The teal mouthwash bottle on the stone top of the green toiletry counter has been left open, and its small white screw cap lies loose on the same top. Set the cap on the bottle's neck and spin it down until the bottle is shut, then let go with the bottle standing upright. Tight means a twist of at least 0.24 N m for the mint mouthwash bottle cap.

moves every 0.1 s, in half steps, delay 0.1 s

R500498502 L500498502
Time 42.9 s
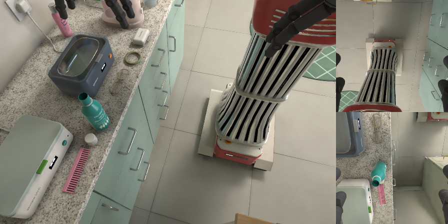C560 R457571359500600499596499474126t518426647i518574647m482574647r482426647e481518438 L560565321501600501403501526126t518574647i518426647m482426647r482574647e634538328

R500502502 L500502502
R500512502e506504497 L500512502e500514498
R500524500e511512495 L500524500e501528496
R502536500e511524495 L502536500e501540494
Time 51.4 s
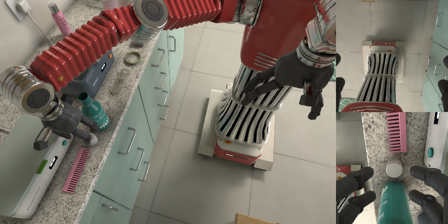C560 R430637318502600508403499526041t518472646i518529646m482529646r482471646e480587376 L560605321501600501403501526126t518574647i518426647m482426647r482574647e634579319

R501508504i500496500m500496500r500504500
R501508506t500506499i500490498m500490498r500510498
R501508504t500500501i500500501m500500501r500500501
R501508504t500499501i500500501m500500501r500500501
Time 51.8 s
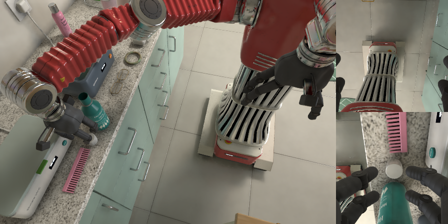C560 R430639318502600508403499526032t518476647i518524646m482524646r482476646e479586378 L560605321501600501403501526126t518574647i518426647m482426647r482574647e634579319

R501510504502500500500t500497501i500503501m500503501r500497501
R499510506
R499510504
R499508504
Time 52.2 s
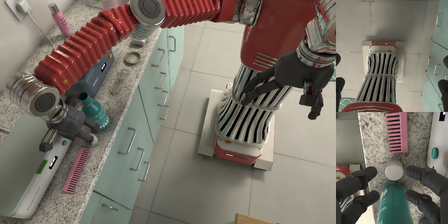C560 R430642319502600509403499526036t518474647i518526647m482526647r482474647e478587379 L560605321501600501403501526126t518574647i518426647m482426647r482574647e634579319

R501508504
R501508504
R501508504
R501508504
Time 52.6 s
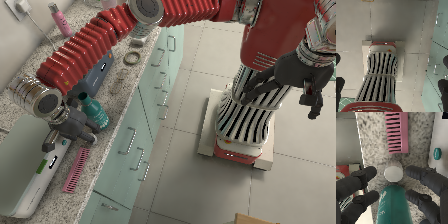C560 R430645319502600509403499526036t518474647i518526647m482526647r482474647e477587381 L560605321501600501403501526126t518574647i518426647m482426647r482574647e634579319

R501508504
R499508504
R499508504
R501508504502500498500
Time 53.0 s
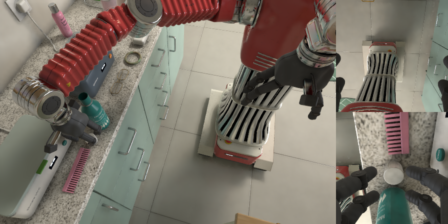C560 R430647320502600509403499526036t518474647i518526647m482526647r482474647e477587382 L560605321501600501403501526126t518574647i518426647m482426647r482574647e634579319

R501508504
R501508504
R499508504
R499508504
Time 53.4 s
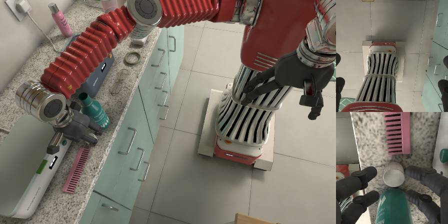C560 R430649320502599510403499526036t518474647i518526647m482526647r482474647e476588382 L560605321501600501403501526126t518574647i518426647m482426647r482574647e634579319

R502510502
R500508502
R499508504
R499508504
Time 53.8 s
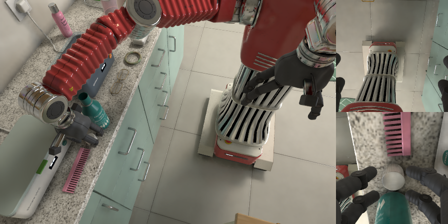C560 R430652321502599510403499526036t518474647i518526647m482526647r482474647e476589382 L560605321501600501403501526126t518574647i518426647m482426647r482574647e634579319

R501508504
R502510502
R500508502
R499508504
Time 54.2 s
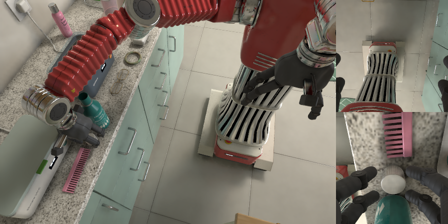C560 R430654321502599510403499526036t518474647i518526647m482526647r482474647e475590383 L560605321501600501403501526126t518574647i518426647m482426647r482574647e634579319

R499508504
R499508504
hold
hold
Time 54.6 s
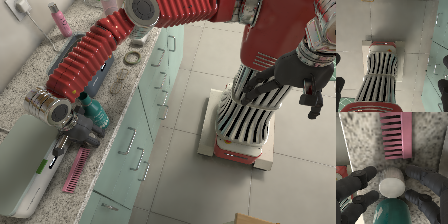C560 R430656321502599510403499526036t518474647i518526647m482526647r482474647e475590383 L560605321501600501403501526126t518574647i518426647m482426647r482574647e634579319

hold
R502498502t500503500i500499500m500499500r500501500
R502500502t500506500i500495500m500495500r500505500
R500500502
Rt500506500i500495500m500495500r500505500
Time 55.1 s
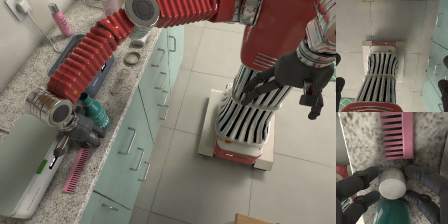C560 R430657321502599510403499526028t518479647i518522647m482522647r482478647e475590383 L560605321501600501403501526126t518574647i518426647m482426647r482574647e634579319

Rt500506500i500495500m500495500r500505500
Rt500506500i500495500m500495500r500505500
Rt500506500i500495500m500495500r500505500
Rt500506500i500495500m500495500r500505500
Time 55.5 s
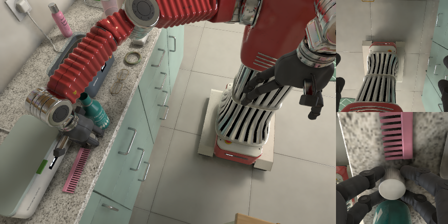C560 R430657321502599510403499526015t518486647i518517647m482517647r482483647e475590383 L560605321501600501403501526126t518574647i518426647m482426647r482574647e634579319

Rt500506500i500495500m500495500r500505500
Rt500501499i500495500m500500499r500505500
Ri500500499m500501500r500505500
Rt500509496i500490496m500489496r500509496
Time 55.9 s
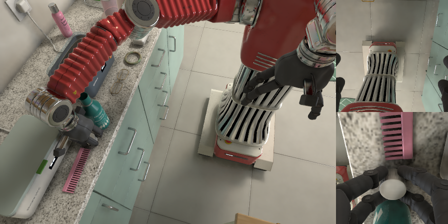C560 R430657321502599510403499526011t519487647i518515647m482517647r482487647e475590383 L560605321501600501403501526126t518574647i518426647m482426647r482574647e634579319

Rt500522490i500474486m500471486r500525486
Rt500529484i500461476m500459475r500536476
Rt499521489i500468482m500469483r500529483
Ri500470483
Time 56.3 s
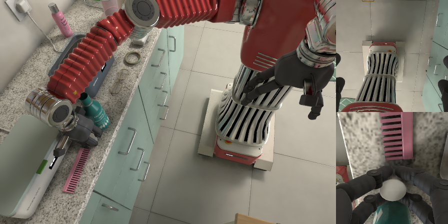C560 R430657321502599510403499526000t521499643i518511645m482511645r482489645e475590383 L560605321501600501403501526126t518574647i518426647m482426647r482574647e634579319

hold
R502488500
R502480498
R502472498
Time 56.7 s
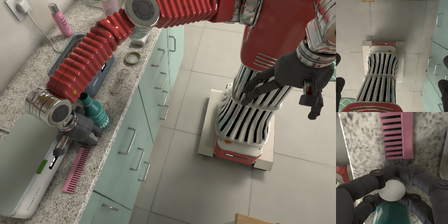C560 R430655321502599510403499526000t521499643i518511645m482511645r482489645e475590383 L560605321501600501403501526126t518574647i518426647m482426647r482574647e634579319

R500470500
R500466500
R502462498
R502458498
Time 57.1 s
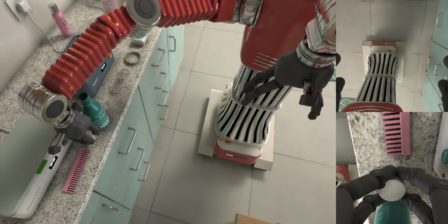C560 R430648320502599510403499526000t521498643i518511645m482511645r482489645e476588382 L560605321501600501403501526126t518574647i518426647m482426647r482574647e634579319

R502458498
R502456500
R502454500
R504452501
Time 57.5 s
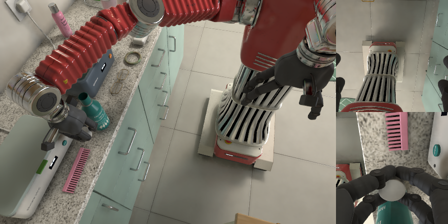C560 R430640320502599510403499526000t521499643i518511645m482511645r482489645e479586380 L560605321501600501403501526126t518574647i518426647m482426647r482574647e634579319

R504448503
R503448505
R503450506500496500500
R503452506500486500500
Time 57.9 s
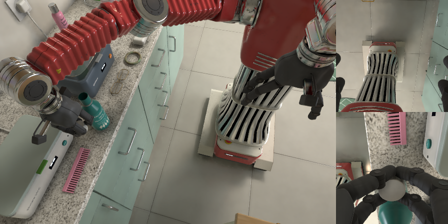C560 R431630320502599510403500525000t521499643i518511645m482511645r482489645e481583378 L560605321501600501403501526126t518574647i518426647m482426647r482574647e634579319

R503450508500476500500
R505450509502472500500
R504452513502472500500
R504456513500470500500
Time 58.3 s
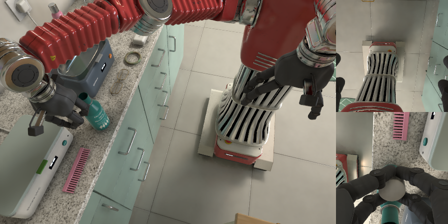C560 R431620322500599511400499507000t521498643i518511645m482511645r482489645e484580376 L560605321501600501403501526126t518574647i518426647m482426647r482574647e634579319

R504460515500470500500
R504462517500470500500
R503466519500470500500
R503470519500470500500
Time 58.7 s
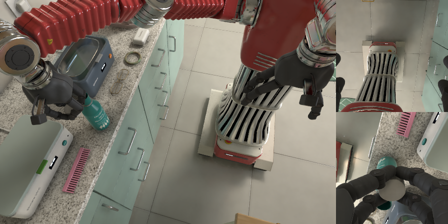C560 R432612325497599510402499482000t521499643i518511645m482511645r482489645e483575380 L560605321501600501403501526126t518574647i518426647m482426647r482574647e634579319

R503474521500472500500
R505478521500472500500e485484538
R507482521500472500500e482488540
R505486521500472500500
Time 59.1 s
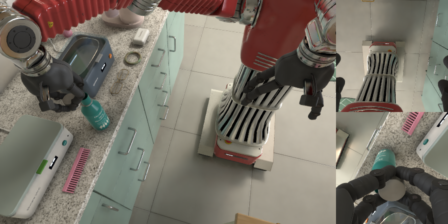C560 R432609328495599510406499465000t521499643i518511645m482511645r482489645e481571388 L560605321501600501403501526126t518574647i518426647m482426647r482574647e634579319

R505490521500474500500
R505492521500474500500
R505496521500474498500
R503498519500476498500
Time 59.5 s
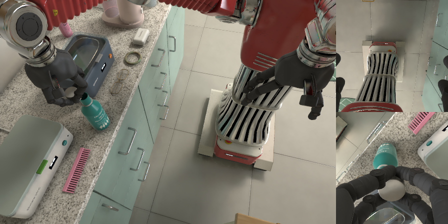C560 R433608332494599509415499447000t521499643i518511645m482511645r482489645e478569395 L560605321501600501403501526126t518574647i518426647m482426647r482574647e634579319

R504502517500478500500
R504502517500478500500
R504502517500478500500
R504504513500480500500
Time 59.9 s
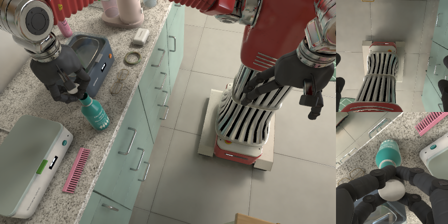C560 R434609335493599508425500434000t521499643i518511645m482511645r482489645e476569401 L560605321501600501403501526126t518574647i518426647m482426647r482574647e634579319

R503506510500482500500
R503506508500488500500
R503504508
R503504506500498500500
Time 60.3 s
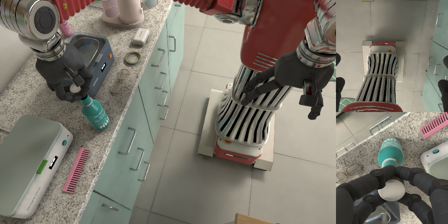C560 R434611337492599507431499428000t521498643i518511645m482511645r482489645e475570405 L560605321501600501403501526126t518574647i518426647m482426647r482574647e634579319

R501504504
hold
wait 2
R502498502
R500502502498500498500
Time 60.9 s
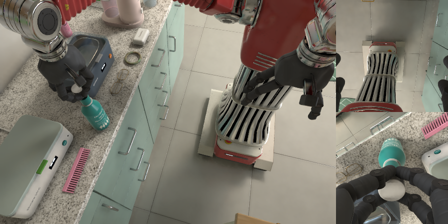C560 R435611337492599507432500427000t521499643i518511645m482511645r482489645e474570405 L560605321501600501403501526126t518574647i518426647m482426647r482574647e634579319

R500504502
R500506502498500498500
R500506502498500498500
R500506502498500498500
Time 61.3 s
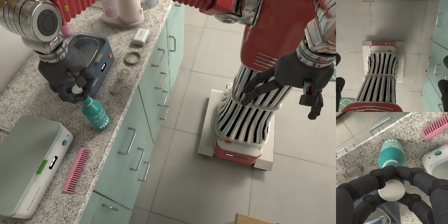C560 R434613337493600506432500427000t521499643i518511645m482511645r482489645e473571406 L560605321501600501403501526126t518574647i518426647m482426647r482574647e634579319

R500504502
R502502502
R502502502
R500502502
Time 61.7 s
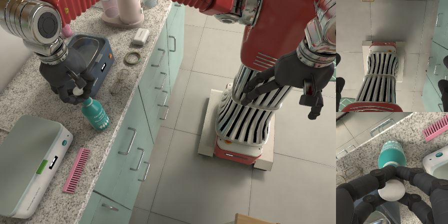C560 R435614337494600506432500427000t521499643i518511645m482511645r482489645e473572406 L560605321501600501403501526126t518574647i518426647m482426647r482574647e634579319

R500502502
R500502502
R502502502
Rt497517489i500468480m500468480r500533480
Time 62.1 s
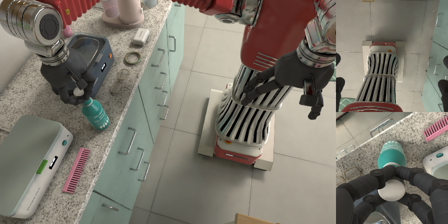C560 R434615337494600506432500427000t521498643i518511645m482511645r482489645e473572407 L560605321501600501403501526126t518574647i518426647m482426647r482574647e634579319

R500498502t497521485i500462474m500463474r500538474
Rt497521486m500463475
Rt497520486
hold
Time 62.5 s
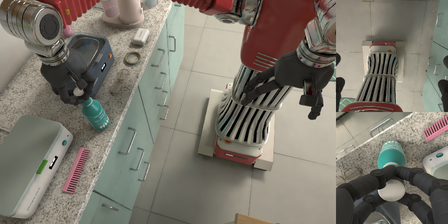C560 R434615337494600506432500427000t521499643i518511645m482510645r482489645e473572406 L560605321501600501403501526126t518574647i518426647m482426647r482574647e634579319

hold
hold
R502496502t497515490i500468481m500469481r500533481
Rt497513492i500471484m500472484r500530484
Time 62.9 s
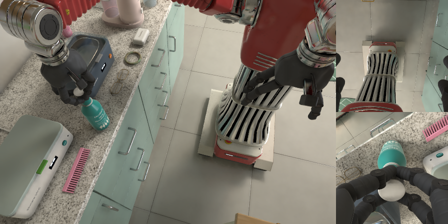C560 R434615337494600506432500427000t521499643i518511645m482510645r482489645e473572406 L560605321501600501403501526126t518574647i518426647m482426647r482574647e634579319

R499494504
hold
hold
hold
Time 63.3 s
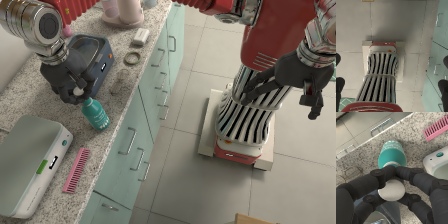C560 R434615337494600506432500427000t521499643i518511645m482511645r482488646e473572407 L560605321501600501403501526126t518574647i518426647m482426647r482574647e634579319

R500498502
hold
R500498502
R500498502
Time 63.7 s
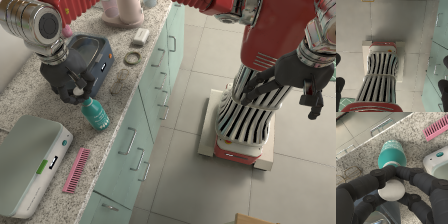C560 R434615337494600506432500427000t521499643i518511645m482511645r482488646e473572407 L560605321501600501403501526126t518574647i518426647m482426647r482574647e634579319

R500500502
hold
R502500502
R502500502
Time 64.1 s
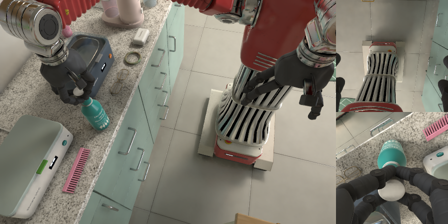C560 R434616337494600506432500427000t521499643i518511645m482511645r482488646e473572407 L560605321501600501403501526126t518574647i518426647m482426647r482574647e634579319

R500500502
R500500502
R502502502
R502502502
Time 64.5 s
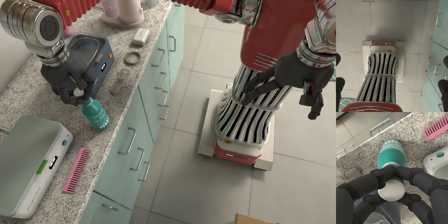C560 R434616337494600506432500427000t521499643i518511645m482511645r482488646e472572407 L560605321501600501403501526126t518574647i518426647m482426647r482574647e634579319

R500502502
R500502502
R500502502
R502502502
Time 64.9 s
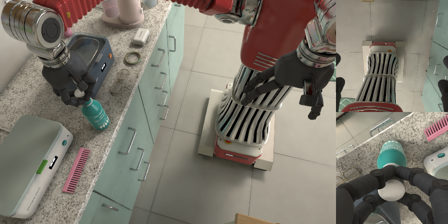C560 R434617337494600506432500427000t521499643i518511645m482511645r482488646e472573407 L560605321501600501403501526126t518574647i518426647m482426647r482574647e634579319

R502502502
hold
R500500502
R500502500
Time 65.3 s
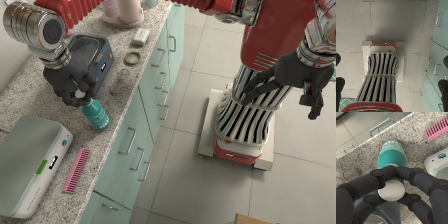C560 R434618337494600506432500427000t521499643i518511645m482511645r482488646e472573407 L560605321501600501403501526126t518574647i518426647m482426647r482574647e634579319

R500504502
R502502502
R502500502
R502500502
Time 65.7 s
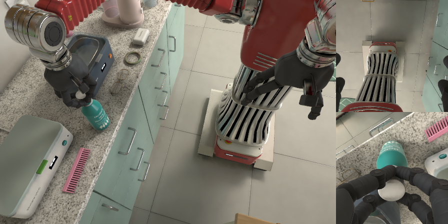C560 R434619337494600506432500427000t521499643i518511645m482511645r482488646e472573408 L560605321501600501403501526126t518574647i518426647m482426647r482574647e634579319

R500502502
R500504502
hold
R502500502
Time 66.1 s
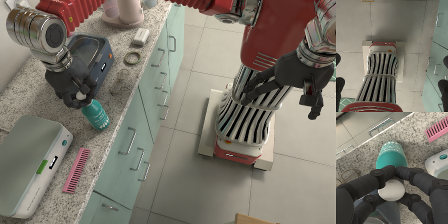C560 R434620337494600506432500427000t521498643i518511645m482510645r482488646e471574408 L560605321501600501403501526126t518574647i518426647m482426647r482574647e634579319

R500496502t497516490i500469481m500470481r500532480
R500496502t497514492i500471484m500472484r500530483
hold
hold
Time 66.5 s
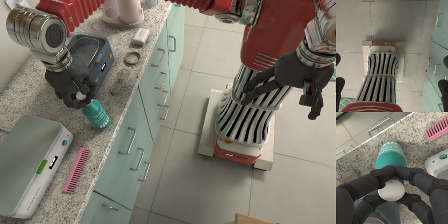C560 R434620337494600506432500427000t521498643i518511645m482510645r482488646e471574408 L560605321501600501403501526126t518574647i518426647m482426647r482574647e634579319

hold
hold
R502498502500506500500
R502502502500522498500
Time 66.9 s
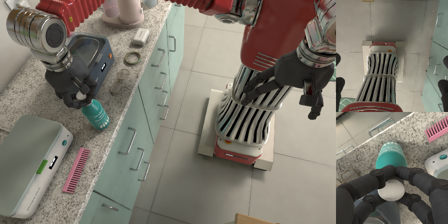C560 R434620337494600506430500428000t521498644i518510645m482510645r482488646e471574408 L560605321501600501403501526126t518574647i518426647m482426647r482574647e634579319

R500506502500534498500
R500508502500540500500t497516490i500470481m500470482r500532481
R498508502502542500500t497518488i500466478m500466479r500535478
R498508502502542498500t497521485i500463474m500463475r500539474
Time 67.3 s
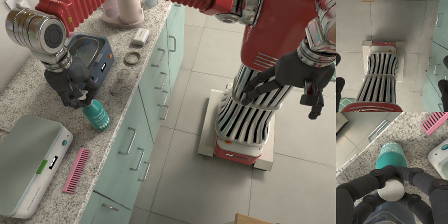C560 R434620337496600506414500449000t521498643i518510645m482510645r482488646e472573407 L560605321501600501403501526126t518574647i518426647m482426647r482574647e634579319

R498506502502542498500t497522484i500461472m500462473r500540472
R497506504500542500500
R497506504500542500500t497521485
R498506502500542498500
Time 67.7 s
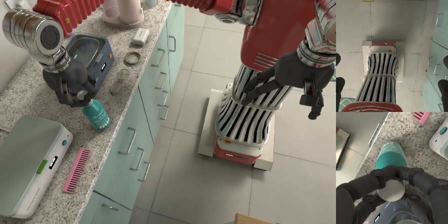C560 R434620338498600507402500480000t521499643i518510645m482510645r482488646e473572406 L560605321501600501403501526126t518574647i518426647m482426647r482574647e634579319

R498506502500542498500
R497506504500542498500
R497506504500542498500
R497506504500542498500
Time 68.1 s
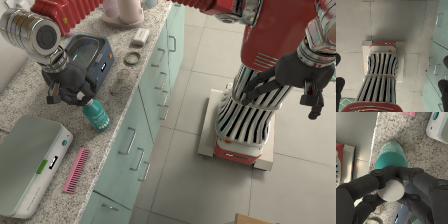C560 R434621338501600507400501510000t521499643i518510645m482510645r482488646e473572405 L560605321501600501403501526126t518574647i518426647m482426647r482574647e634579319

R498506502502542500500
R498506502502542500500
R500506502500542498500
R499506504500542498500
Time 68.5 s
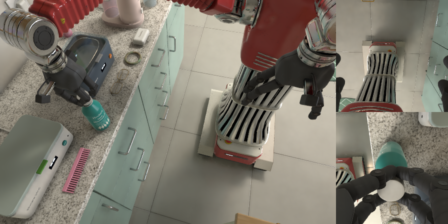C560 R434621338503600507406500535000t521499643i518510645m482510645r482488646e474571404 L560605321501600501403501526126t518574647i518426647m482426647r482574647e634579319

R497506504500542498500
R497506504500542498500
R497506504500540500500
R497506504500542500500
